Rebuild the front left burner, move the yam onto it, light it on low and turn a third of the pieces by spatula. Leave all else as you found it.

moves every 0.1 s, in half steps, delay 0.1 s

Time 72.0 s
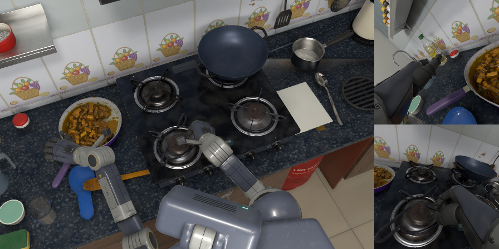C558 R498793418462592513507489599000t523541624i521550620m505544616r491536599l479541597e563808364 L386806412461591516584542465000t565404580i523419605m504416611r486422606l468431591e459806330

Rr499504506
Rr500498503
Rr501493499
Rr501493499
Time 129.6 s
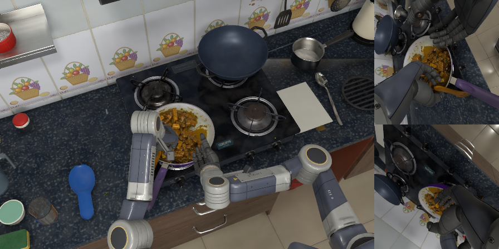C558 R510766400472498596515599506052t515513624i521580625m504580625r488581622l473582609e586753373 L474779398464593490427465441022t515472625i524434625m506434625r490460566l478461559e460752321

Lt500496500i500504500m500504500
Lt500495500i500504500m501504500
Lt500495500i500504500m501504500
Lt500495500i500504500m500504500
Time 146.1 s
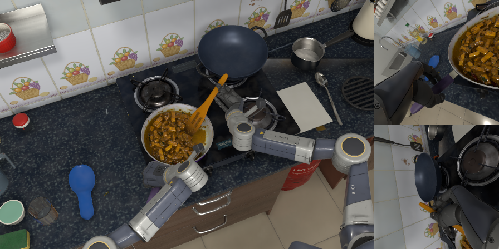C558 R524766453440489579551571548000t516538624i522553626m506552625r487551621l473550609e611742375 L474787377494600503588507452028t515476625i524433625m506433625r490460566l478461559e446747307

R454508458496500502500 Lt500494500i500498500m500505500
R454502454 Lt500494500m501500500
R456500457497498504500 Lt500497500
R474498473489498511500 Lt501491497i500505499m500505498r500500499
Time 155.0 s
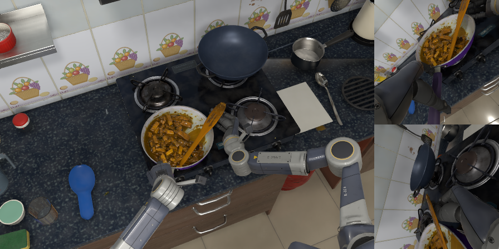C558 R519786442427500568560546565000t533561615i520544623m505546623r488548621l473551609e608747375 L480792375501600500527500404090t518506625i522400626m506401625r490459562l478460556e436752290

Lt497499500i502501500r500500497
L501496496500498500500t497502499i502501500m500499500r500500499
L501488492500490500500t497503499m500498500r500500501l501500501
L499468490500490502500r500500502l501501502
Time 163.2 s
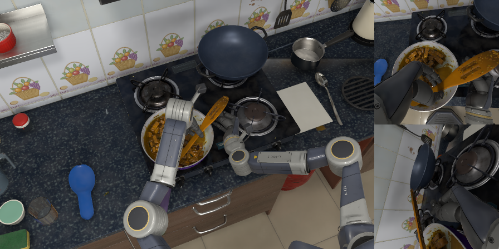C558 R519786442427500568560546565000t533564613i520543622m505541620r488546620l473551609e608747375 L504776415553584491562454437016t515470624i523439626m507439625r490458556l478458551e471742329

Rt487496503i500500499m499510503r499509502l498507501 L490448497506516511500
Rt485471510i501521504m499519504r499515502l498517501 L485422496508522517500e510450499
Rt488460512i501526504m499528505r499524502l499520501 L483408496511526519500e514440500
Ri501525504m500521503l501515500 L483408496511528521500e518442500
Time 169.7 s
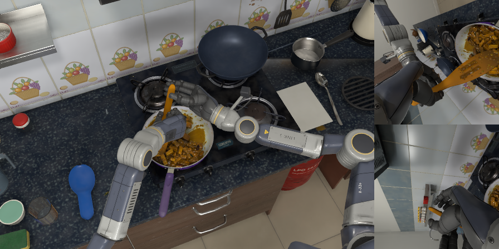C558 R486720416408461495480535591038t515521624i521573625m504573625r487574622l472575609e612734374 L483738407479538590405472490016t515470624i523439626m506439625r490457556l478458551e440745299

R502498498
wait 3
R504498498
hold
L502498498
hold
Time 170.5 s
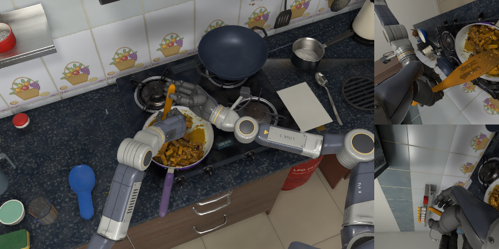C558 R487720416408461495480535591038t515521624i521573625m504573625r487574622l472575609e612734374 L483738407479538590405472490016t515470624i523439626m506439625r490457556l478458551e440745299

hold
Rt500504500i500495500m500495500r500495500l500494500
hold
Rt500504500i500495500m500495500r500495500l500495500
Rt500503500i500495500m500495500r500495500l500495500
Rt500503500i500495500m500495500r500495500l500495500
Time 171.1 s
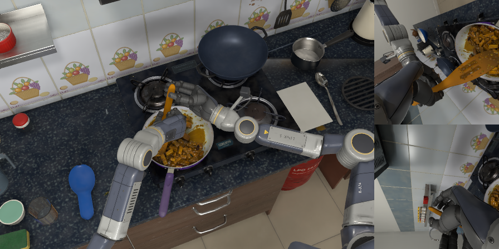C558 R487720416408461495480535591028t515525624i521568625m504568625r487568622l472569609e612734374 L483738407479538590405472490016t515470624i523439626m506439625r490457556l478458551e440745299

Rt500503500i500495500m500495500r500495500l500495500
Rt500503500i500495500m500495500r500495500l500495500
Rt500504500i500495500m500495500r500495500l500495500
Ri500495500m500495500r500495500l500495500
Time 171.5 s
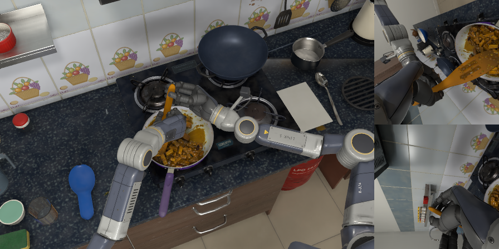C558 R487720416408461495480535591017t515528624i521561625m504560625r487561622l472562609e612734374 L483738407479538590405472490016t515470624i523439626m506439625r490457556l478458551e440745299

Rt500504500i500495500m500495500r500495500l500495500 Lt503477492
Rt500504500i500495500m500495500r500495500l500495500
Rt500504500i500494500m500495500r500494500l500495500
Rt500504500i500494500m500494500r500495500l500496500
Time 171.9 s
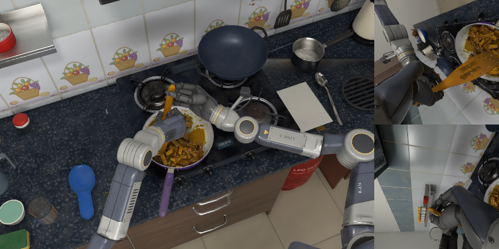C558 R487720416408461495480535591008t516533624i521555626m504555626r487556622l472557609e612734374 L483738407479538590405472490016t515470624i523439626m506439625r490457556l478458551e440745299

Rt499504501
Rt500503499i500497499m500499499l501495500
Rt501513496i499493497m501497498r501497499
Rt502522491i499490495m501495496r501496498l501498500
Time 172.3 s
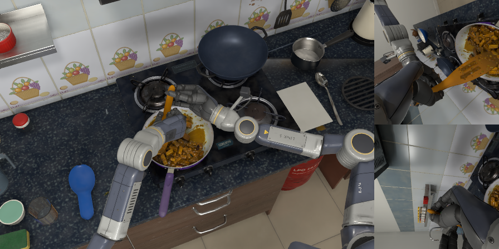C558 R487720416408461495480535592003t515534625i521551626m504552626r487553622l472553610e612734374 L483738407480538590405472490016t515470624i523439626m506439625r490457556l478458551e440745299

Rt503524490i499489495m501494497r501495498l501498499
Rt503524490i499487495m500493497l501497499
Rl501497499
Ri499486494
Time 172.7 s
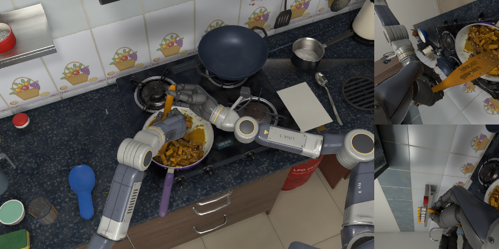C558 R487720416408461495480535592000t515536624i520551626m504552625r487552622l472552610e612734374 L483738407480538590405472490016t515470624i523439626m506439625r490457556l478458551e440745299

hold
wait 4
Lt501488497i500507498m500505498
Lt499500500i500501500m500501500
Lt500501500i500498500m500499500
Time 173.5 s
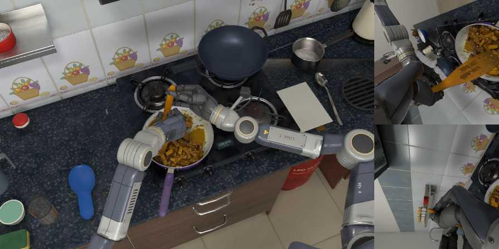C558 R487720416408461495480535592000t515536624i517550625m504551625r487552622l471552610e612734374 L483738407480538590405472490016t515470624i524439626m506439625r490457556l478458551e440745299

Lt500502500i499497500m500497500
Lt500503500i499496500m500496500
Rt502522491i503484493m501495498r499500500 Lt500509500i500489500m500490500r500502502l500501501
Lt500510500i500487499m500488500r500501504l501502505
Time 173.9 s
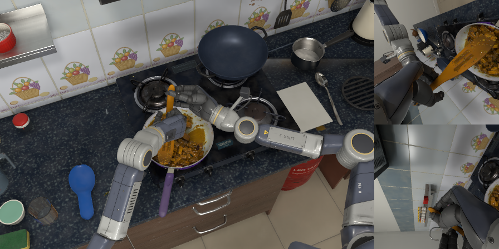C558 R487720416408461495480535592000t516537624i517551625m504550625r488549621l473550609e612734374 L482738407479538590405472490023t515474625i523435626m506435625r490457556l478458551e440745299

Li500490499l500501504
Lr500501506l501501506
Li500499500r500501505
Lr500501505l501501504
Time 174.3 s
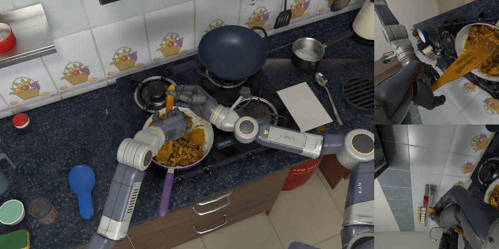C558 R487720416408461495480535591000t516537624i517551625m504550625r487549621l473550609e612734374 L483738407479538590405472490043t515482625i523424625m506424625r490459561l478460555e440745299

Rt501522491i503483493m500495497r501499500 Lr500500502l500500502
L503496492r500500501
L505494479r500500501
L508490465
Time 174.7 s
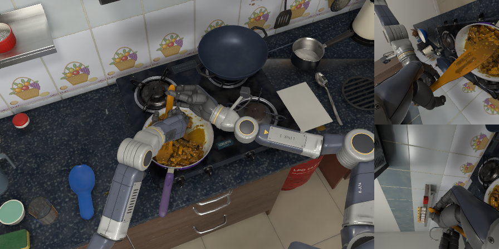C558 R487720416408461495480535591000t516537624i517551626m504551625r487549621l473550609e612734374 L483738407480538590405472490044t515483625i523424625m506424625r490460565l479461559e440745299

L510488452
L510488452
L507490463e489494477
L505494477e494494489
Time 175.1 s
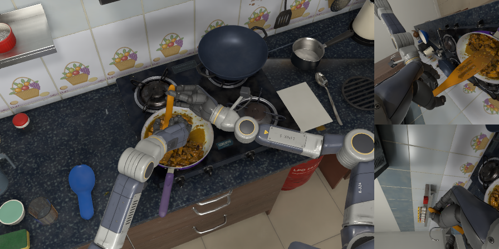C558 R487720416408461495480535591000t516537624i517551626m504551625r488549622l473550609e613734374 L484735398479537590405472490044t515483625i523424625m506424625r490460566l479461559e438745294

Rt500522491i502483492 L503498490500500502500
hold
Ri501484493
Ri497490496
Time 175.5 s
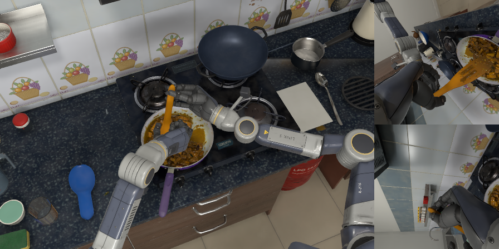C558 R487720416408461495480535591000t516536624i523550625m504551625r487550622l473550609e612734374 L485735395479537590405471490044t515483625i523424625m506424625r490460566l479461559e437744292

hold
Ri501484493
L504496499
Ri499485493
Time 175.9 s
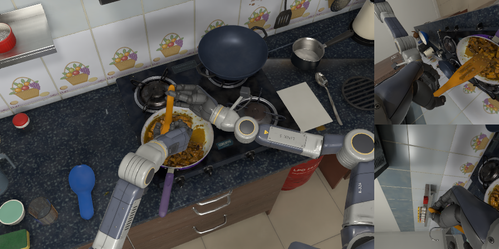C558 R487720416408461495480535591000t514537624i520552626m504551625r487550622l473550609e612734374 L485735395479537590405471490044t515483625i523424625m506424625r490460566l479461559e437744292

hold
hold
Rt502522491i501483493 L501502492499492494500t500508500i501492500m500491500
L500506486496484488500t500517500i501484500m500483500
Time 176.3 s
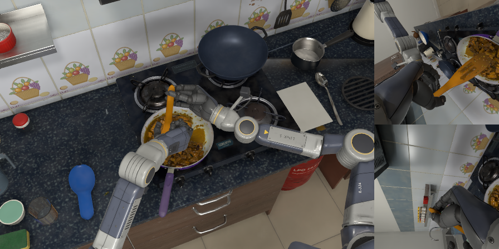C558 R487720416408461495480535591000t514537624i517552625m504551625r487550622l473550609e612734374 L485735395479537590405471490044t515483625i523424625m506424625r490460566l479461559e437744293

R504498501500502500500i500484493 L500510482494478483500t500524500i500477500m500477500
R509500505500506500500t502523491i496492497 L500510482493474479500
R512500513500508498500i495495498 L502510482493472479500
R514502516498510498500 L502510482491472479500
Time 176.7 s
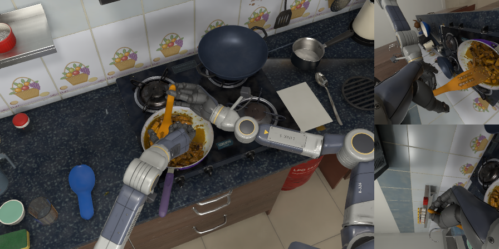C558 R487720417408461497482535592000t515535624i525550625m504551625r487551622l473550609e613733374 L484737392470544585405482476089t515506625i524401626m506402626r490460566l479461559e436744290

R519502524498516498500i497487495 L500510482491472479500m500499500e497484490
R524504527498520498500t502521491i497484493 L500512482491472479500e494488489
R526502529496520499500 L499510480493472479500
R526502531496520497500 L497510480493470477500
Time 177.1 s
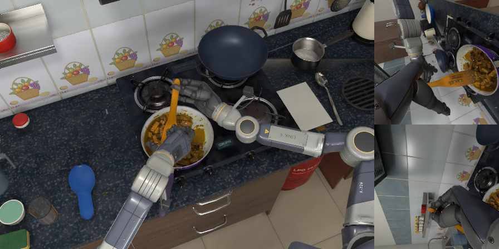C558 R491721423408463508493537593000t515538624i523553626m504551625r487550622l473550609e613729373 L483740388461554574410495457094t515508624i523399625m506399625r490460566l479461559e435742287

R526502533496522497500 L498510482491470477500
R524502531496522497500 L500512482491472479500
R524502527498522496500 L500510482491472479500
R525504525498522496500 L500510482491472479500
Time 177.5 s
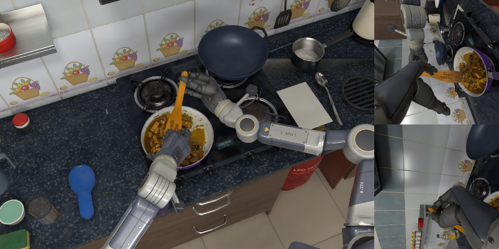C558 R496722431409465523508540591000t515538624i522553626m504551625r487550622l473550609e612723372 L482743384456565562422506438094t515508624i523399625m506399625r490460566l479461559e435741287

R525504525496522499500 L500510482493472479500
R525504525496522499500 L500514484493472479500
R527506519496520497500t504521491i498484493l501499500 L500516486491472479500e503494508
R530508514496520497500 L498518486491470479500e503492508
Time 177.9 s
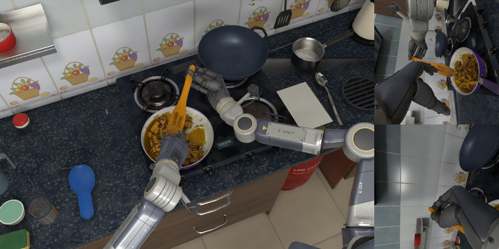C558 R502724438414468539524541588000t515537624i522553626m504551625r487550622l473550609e610719371 L482746380456576548439514422094t515508624i523399625m506399625r490460566l479461559e435741288

R532508510498522496500 L498522488491470479500e503500510
R531508508498522496500 L499524490491472479500e503504510
R531508506496522497500 L499526490491472479500
R531508504496522497500 L497528492493472479500
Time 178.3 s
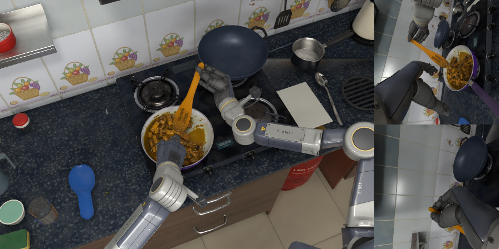C558 R509726441420472553539543582000t515538624i520553626m504551625r487550622l473549609e609717370 L481752377461586534460517410094t515508624i523399625m506399625r490460566l479461559e436740289

R531510502496522497500i499483492 L497530492493472479500
R533512502496520499500 L495532493491472479500
R534512500498520498500i498485493l500499499 L495532495491470479500
R536512499498522496500i495490496m500495498 L499534496491470479500
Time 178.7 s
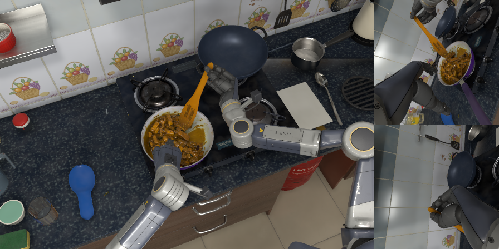C558 R515729443429476566552544573000t517536624i525551625m504551625r487550622l474550609e608716370 L481759376470593521483516403094t515508624i523399625m506399625r490460566l479461559e436743291

R534510498496522497500 L499534496493472479500
R532508496496522497500i497487495 L497534494493472479500
R528508496498520496500i497483493 L497534494491472479500e505516507
R524508497498516498500 L497534494491472479500e502516504
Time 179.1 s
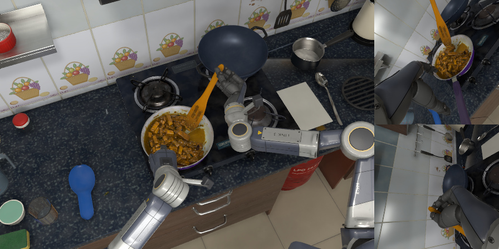C558 R523732443440479577565544562000t517538623i522553626m503551626r488550622l473549608e606715370 L480767375482598510507511401094t515508624i523399625m506399625r490460566l479461559e437748293

R524506497498514498500 L495540495493472479500e502524500
R522506495498512498500t502520492i502481492l499501500 L495546495493474481500
R512502496498508500500t501520492i503481491r500497499 L498550496494482487500
L500552498497490492500
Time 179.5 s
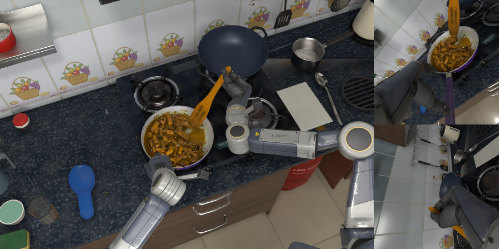C558 R528734443448482584572544554000t517538623i518552626m503551626r488549622l473549608e605715370 L480776374497600502529502404094t515508624i523399625m506399625r490460566l479461559e438752293

Ri499485494l501500500 L502554500
L504552499
L504538501500506502500e501518492
Rt499521491i496487494r501496498l499501500 L504524503500510502500e499508494
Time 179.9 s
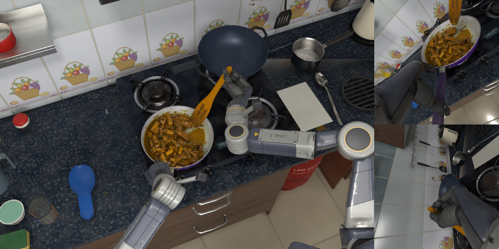C558 R529734443450482585573544553000t518537624i524552626m503551626r487549622l473550608e605716370 L480788374501600500533500406094t515508624i523399625m506399625r490460566l479461559e439760292

L502514502500508500500
L502510500500506500500
Lt500499500
Rt498521492i497485494 L504502499500502500500t499499500i501501500
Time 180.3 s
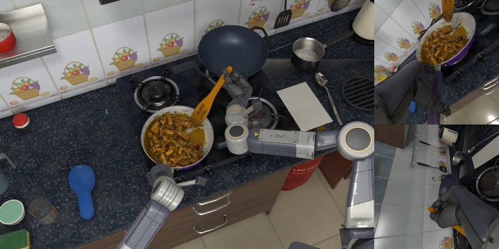C558 R529734443450482585573544553000t517537624i523552626m503551626r487549622l472551608e605716370 L480792375500600500528500404095t516508624i523398625m506399625r490460566l479461559e439762290

hold
Lt498499500i502501501
R502500500500502498500 L502500498
R501510508497508494500 L502500498500502500500
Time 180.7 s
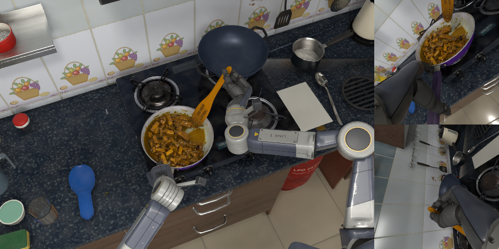C558 R529734443450482585573544553000t517537624i523552626m503551626r487549622l472551609e605716370 L480792375500600500527500404094t516508624i523398625m506399625r490460566l479461559e439762290

R498526516493512491500 Li502503501
R501548526487514494500 Lt497499500i502504501
R510564529486512500500
R517572522485508508500 L504500498i502504500
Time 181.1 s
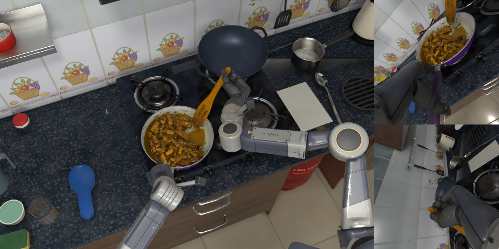C558 R529740447456489589579543544000t517537624i523552626m503551626r487549622l472551608e599719371 L480792375500600500527500404095t516508624i523397625m506399625r490460566l479461559e439762290

R520570514484502516500
R515560504481500525500 Lt497499500i502503500
R503550494481500527500
R490542487483500524500t497521491i497485493r501495498 Li503501501
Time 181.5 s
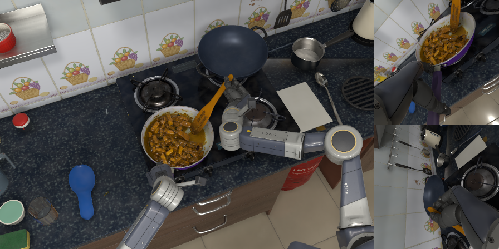C558 R532757451460496591573559535000t517537624i523552626m503551626r487549622l472551609e601729374 L480792375500600500527500404093t516507624i523401625m506399625r490460566l479461559e439762290

R484538484484500520500
R475526477488500514500 Lt497499501i503500501
R466514470493500509500 Lt496499500
R459512465495498507500
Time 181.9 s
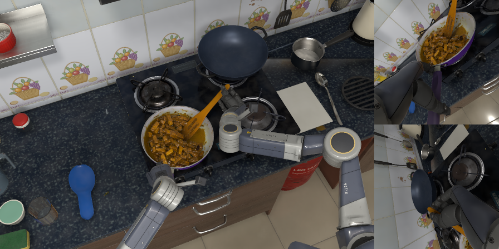C558 R528763448460500592565571528000t517536624i525551626m503550625r487548622l472551609e600732374 L480792375500600500528500404094t516508624i524398625m506399625r490460566l479461559e439762290

R455518464493496505500 Lt498497501i502502501m500501500
R457516467491498507500t496522491r502494497e469506498 Lt499492502i501504501m500503500r500500499l500500499
R466512474489498511500e478504499 Lt499489502i500506501m500505500r500500497l500500497
R486506488486498518500 Lt499483503i501508502m500507500
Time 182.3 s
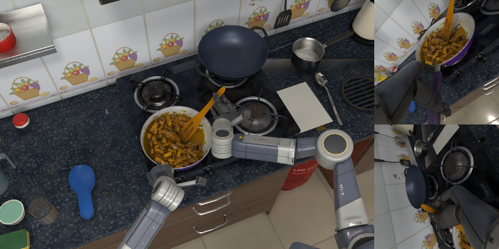C558 R521766443460502592561575525000t516535624i525550625m503550626r487550622l472552609e595733374 L480792375500600500528500404095t517509624i523398625m506400625r490460566l479461559e439762290

R506498501484498520500 Lt497488502m500504500r500500497l501499497
R520472512493498511500t502524491i495491496m501496498l502498499 Lt497494501i502503500m500499500r500500497l501499498
R526442517505500495500 Lt496500500i502500500m500497500l501499498
R526426517514500482500t505524491r501492496 Lt496502499m500496500r500500497l500500498
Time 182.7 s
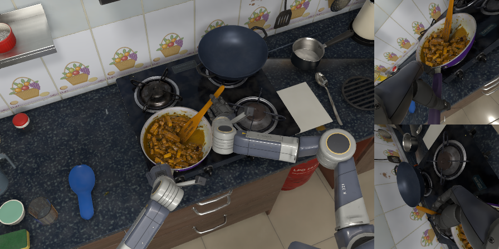C558 R521765443459505591553583519000t512535624i523547624m503550625r488550623l472553609e598733374 L480792375500600500528500404081t519500626i521403627m506406625r490460562l479460556e439762290

R522424513519500473500i499489495r501494497l499501500 Lt496503499i503499499m500497500r500499498
R513430504522500471500 Li503498499m500497500r499499499
R502438498522500471500i500486494 Lt497503500r499499501l500500501
R490446487522500471500e468466488 Lm500497500r500500502l500500502
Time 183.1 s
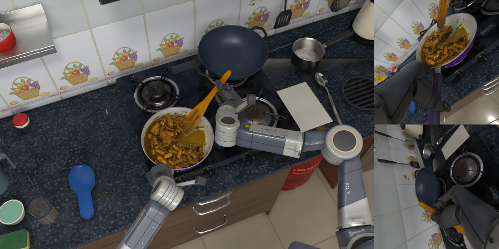C558 R525749446459500591566569529000t513535624i519551625m504550625r488548622l473552608e599725373 L480792375500600500528500404085t518503625i522402627m506403626r490459559l479460554e439762290

R481452478525500473500e462474489 Lt497502500r500500503l500501503
R475458475525500473500e458482489 Lt497498500
R471464476523502473500 Lt497494501i502501500m501501500r499500500l501500500
R473470477519502475500 Lr500499498l501499498
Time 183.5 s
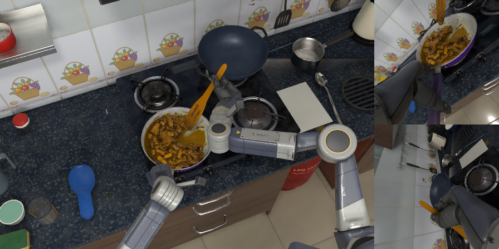C558 R521739442458493591579547540000t513536624i517551625m504550625r488547621l473552608e592719370 L480792375500600500528500404089t518506625i522402626m506401626r490459562l478461557e439762290

R479480481514500482500 Lr500500497
R493488489509500491500t505523491i503485494r500497498 Lt497499500i502499499m500499499r500499498
Lt497500500r500500499
R504500499500500500500 Lt497501500i502498499m500498500r500500501
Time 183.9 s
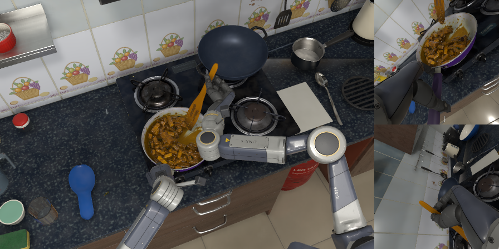C558 R516734439458489590585531544000t514536624i519552626m504550625r488547621l473552608e586717369 L480792375500600500528500404086t518503625i522402627m506402626r490459560l479460555e439762290

Ll500501501
R504504501498498502500 Lt497500500r500500502l500501502
R505530520493488509500 L504502499t498497501i502499500
R503560540488476516500 L504500501t498493501i502501500m500502500r500500499l500499500
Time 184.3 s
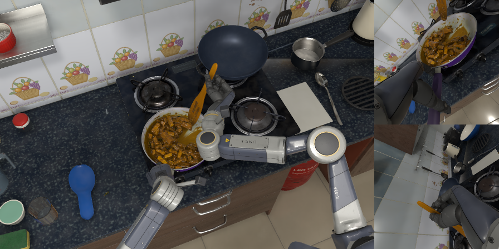C558 R516734439457489590584531544000t517535624i524550626m504550625r487548621l473552608e586718369 L480792375500600500528500404089t517506625i522402627m506401626r490459561l479460555e439762290

R500574550486472520500 L507500505t498492501i502502500r500500497l501499498
R496576549486472520500 L507500507
R495574537490478515500 L505500505t498498501i502499500r500499497l500499498
R497566523493484511500t501524490m500497498r502495498 L502498504t498501500m500499500
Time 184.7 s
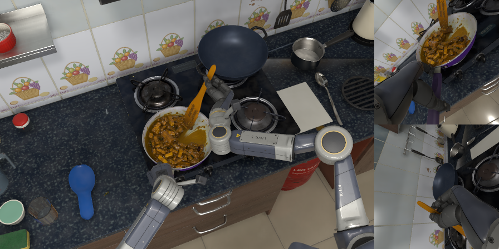C558 R514749449443491581570546555000t517535624i524550626m504550625r487548621l473552608e594726373 L481792376500600500527500404082t517501626i522404627m506403626r490459560l479460554e439762291

R497550508 Lt498502500i502498500m500498500r500499500
R494540497496496501500 L502498502t498502499i502498499m501497499r500500502l501501501
R488526485t497523491i494483492r500497498 Lr500501503l501501502
R485514476498498500500e486498498 Lt498501499i502498499m501496499r500501503l501501503
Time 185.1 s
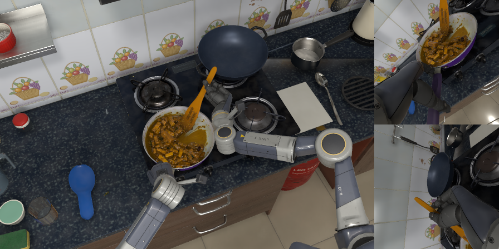C558 R514759452438490578564551558000t519536624i525552626m504550625r488547621l473552608e596732374 L481792376500600500527500404086t517504625i522402627m506403626r490458559l478459554e439762292

R480490472e485486496 Lt498502500
R481470474498498500500 Lr500501502l500501502
R486466482496500501500
R493472491r502495497 Lr500500502
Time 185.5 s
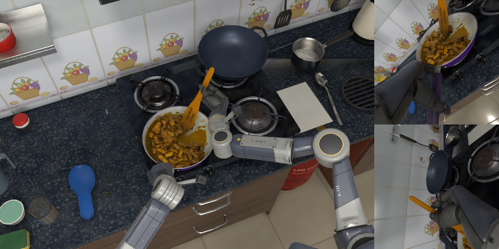C558 R510758448437491577563551558000t517536624i525549625m504550625r487548621l473552608e594730373 L480792376501600500527500404089t516507625i522403626m506402625r490459562l479460557e439762292

R509494507498500502500 Lm500498500l500500501
R519518520 Lt499500500
R518534516498500502500r501496498
R506538501
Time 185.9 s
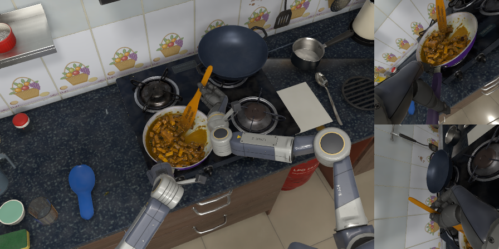C558 R511757449438491578563553557000t516535625i525549625m504550625r488549621l473552608e594729373 L480792376501600500527500404090t516506625i522402626m506400625r490459564l479461558e439762292

R492528485498500502500
R480516472t499524490i493483492m501497499r500497498
R474496467496498501500i493482491
R476474471
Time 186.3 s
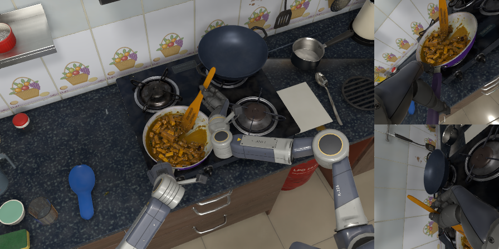C558 R511762448438491578563554556000t518535625i525550626m504550625r488549621l473552608e593732374 L481792376500600500527499404090t516507625i522402626m506400625r490459564l479461558e439762292

R483466478498498500500t498524490i496485493
R492470487498498502500t500523490i498488494r501494497 Lr500500501l500500501
R509492505498500502500
R518520518i497485493m500496498
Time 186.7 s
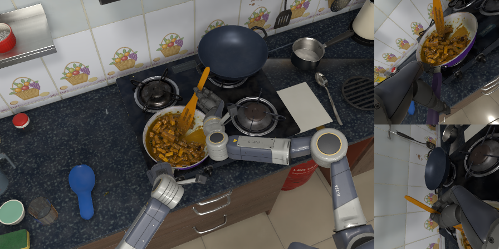C558 R507756444438492578562556556000t516535624i525549625m504551626r488550621l473553608e593729373 L480792376501600500527500404090t516507625i522402626m506400625r490459565l478461558e439762292

R516536514498500500500i493484492r501495498 Li501498500
R506540501498500502500t501525490i495485493
R496528486498500502500i500487494r501497499
R489510477i498486493 Lt499499500
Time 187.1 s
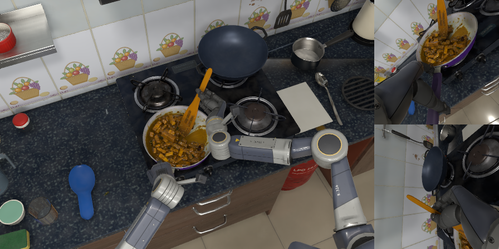C558 R509763446438492578561557555000t514535624i521550625m504550625r488549621l473553608e593733374 L480792376500600500527500404091t516507625i523400626m506400625r490459565l478461559e439762292

R484486474498500502500 Lt499498500i501500500m501500500r500500499l501500499
R483466476i500486495 Lr500500498
R488462481498500502500t503523490i503489496e491478495 Ll500500498
R497468490e498482496 Lt499500500
